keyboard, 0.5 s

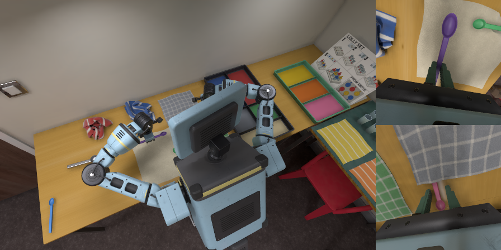R 163 1107 696, 0 100 0, -37 0 93, 34. L -177 1025 444, 0 100 0, 41 0 -91, 11. Base. Camera 1943, 4 89 46, 100 -4 0

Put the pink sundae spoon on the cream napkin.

R> f3 x4 L> x3
